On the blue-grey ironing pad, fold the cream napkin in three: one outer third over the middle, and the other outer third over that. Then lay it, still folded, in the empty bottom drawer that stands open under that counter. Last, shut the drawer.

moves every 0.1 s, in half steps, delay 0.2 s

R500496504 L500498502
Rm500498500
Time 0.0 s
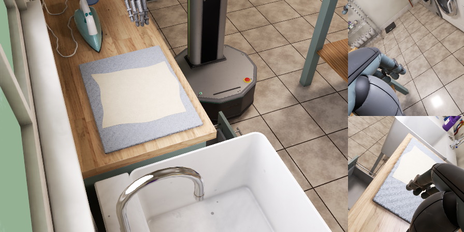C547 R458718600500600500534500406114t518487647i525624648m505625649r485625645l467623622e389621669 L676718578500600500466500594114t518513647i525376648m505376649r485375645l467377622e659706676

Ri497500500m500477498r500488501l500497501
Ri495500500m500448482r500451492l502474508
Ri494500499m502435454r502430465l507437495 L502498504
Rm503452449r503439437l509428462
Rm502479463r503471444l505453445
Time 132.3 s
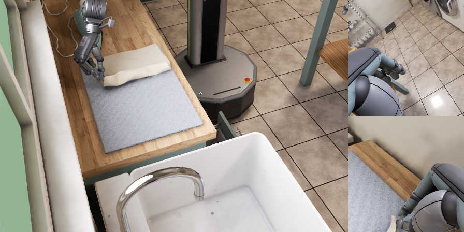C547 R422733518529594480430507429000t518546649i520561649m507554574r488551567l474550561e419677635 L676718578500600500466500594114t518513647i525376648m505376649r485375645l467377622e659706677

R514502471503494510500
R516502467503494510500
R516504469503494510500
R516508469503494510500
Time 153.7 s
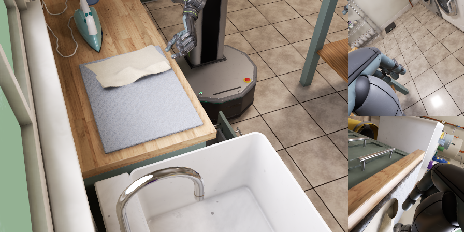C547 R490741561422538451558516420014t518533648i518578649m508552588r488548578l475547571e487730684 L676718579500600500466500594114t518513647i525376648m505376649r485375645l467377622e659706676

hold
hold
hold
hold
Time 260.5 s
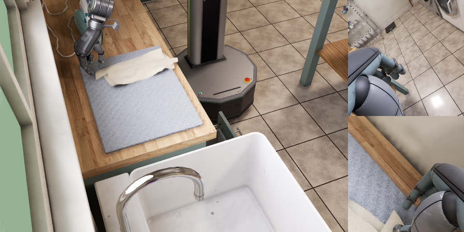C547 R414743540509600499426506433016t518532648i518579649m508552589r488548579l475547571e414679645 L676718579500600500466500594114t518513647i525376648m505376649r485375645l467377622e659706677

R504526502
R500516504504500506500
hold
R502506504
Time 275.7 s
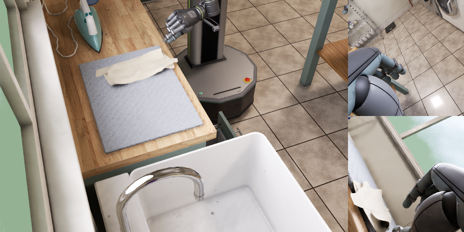C547 R487737577423557472475432430021t518529648i518583649m508552589r488548579l475547571e509729694 L676718579500600500466500594114t518513647i525376648m505376649r485375645l467377622e659706676

R474520480497500508500
R479512488
hold
hold
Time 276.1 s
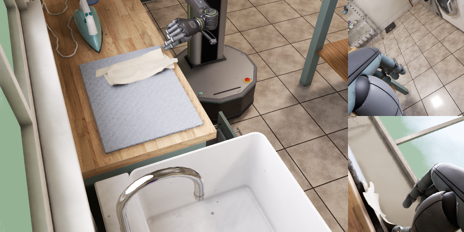C547 R484742572416546470484427433021t518529648i518583649m508552589r488548579l475547571e504729689 L676718578500600500466500594114t518513647i525376648m505376649r485375645l467377622e659706676

hold
hold
R490498497
R481498493
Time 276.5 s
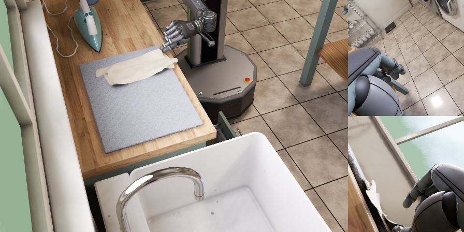C547 R483743571416546470484427434021t518529648i518583649m508552589r488548579l475547571e503730687 L676718578500600500466500594114t518513647i525376648m505376649r485375645l467377622e659706676

R475498490
R471498488
R471498488
R471498490
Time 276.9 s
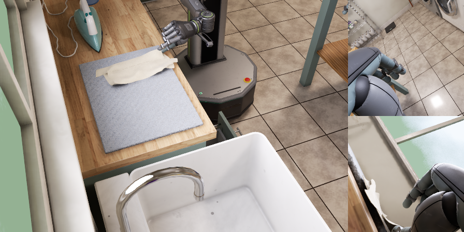C547 R480742570416546470484427434021t518529648i518583649m508552589r488548579l475547571e501730686 L676718578500600500466500594114t518513647i525376648m505376649r485375645l467377622e659706676

R479498494
hold
R494498500
hold
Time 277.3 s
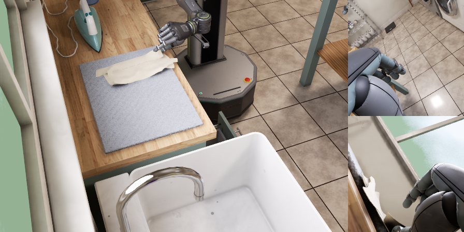C547 R476742568416546470484427434021t518529648i518583649m508552589r488548579l475547571e497730685 L676718578500600500466500594114t518513647i525376648m505376649r485375645l467377622e659706676

hold
R498500502t500504500i500496500
R496500502t500506500i500494500
hold
R494500502t500505500i500494500
R494500500t500504500i500494500
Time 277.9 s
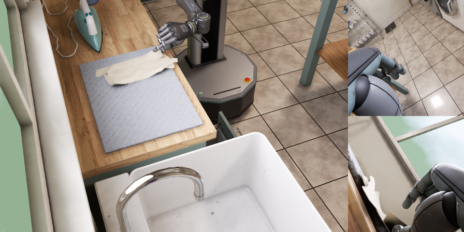C547 R476743568416546470484427434017t518532648i519580650m508552589r488548579l475547571e496730684 L676718578500600500466500594114t518513647i525376648m505376649r485375645l467377622e659706676

Rt500504500i500494500
R496500500t499504500i500494500
Rt499504500i500494500
Rt500504500i501494500
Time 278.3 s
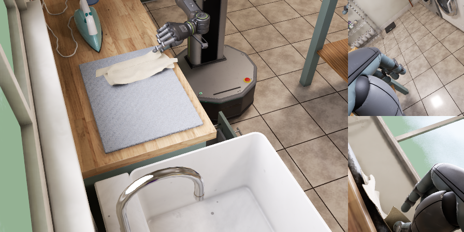C547 R475743568416546470484427434007t518537648i519573650m508552589r488548579l475547571e495730684 L676718578500600500466500594114t518513647i525376648m505376649r485375645l467377622e659706676

Rt500505500i501493500
Rt500505500i501493500
Rt500505500i501493499
Rt500505500i501493498
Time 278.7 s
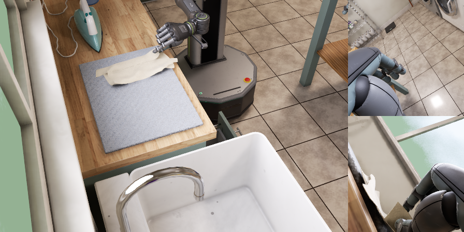C547 R475743568416546470484427434000t518542648i519566650m508552589r488548579l475547571e495730684 L676718578500600500466500594114t518513647i525376648m505376649r485375645l467377622e659706676

Rt500506500
Rt501505498m500500499
Rt501513496i502487496m500500497r500500497l500500498
Rt502520492i503480492m500500496r500500496l500500497
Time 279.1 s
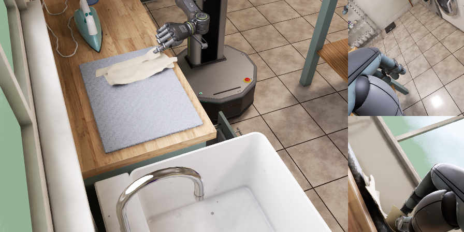C547 R475743568416546470484427434000t517544649i520562650m508552589r488548579l475547571e495730684 L676718578500600500466500594114t518513647i525376648m505376649r485375645l467377622e659706676

Rt503523492i504478491m500500496l501500497
Rt502522492m500500496r500500496l501501497
Ri497484492m500500496l501501497
Rt506518494i501481492m500500496r500500497
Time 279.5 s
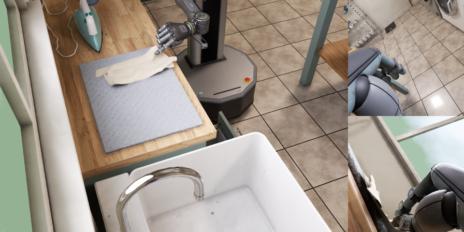C547 R475743568416546470484427434000t515549647i525557649m508552584r489548575l475547568e495730684 L676718578500600500466500594114t518513647i525376648m505376649r485375645l467377622e659706676

Rm500500496r500500497l500500497
Rm500500496r500501497
Rt508519494m500500497r500501497l500500497
Rm500500497r499501497l500501497
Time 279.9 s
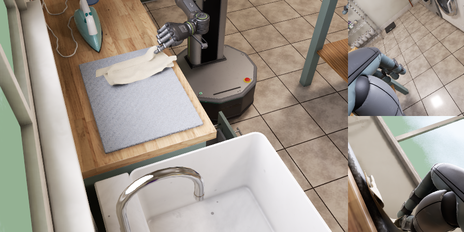C547 R475743568416546470484427434000t512549647i522557648m508552579r489548571l475548564e495730684 L676718578500600500466500594114t518513647i525376648m505376649r485375645l467377622e659706676

Rm500501497
Ri502481491r499501498
R500494504490504497500r500502499l500501499
R503486508477512494500t508519493r500502499
